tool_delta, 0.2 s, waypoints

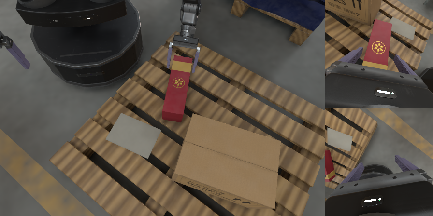R -484 527 403, 0 100 0, -99 0 -15, 110. L 103 782 601, -14 73 -67, -98 -1 19, 110. Camera 1050, 2 90 44, 100 -2 0

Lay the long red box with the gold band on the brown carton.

R500500500 L496499503501499500500
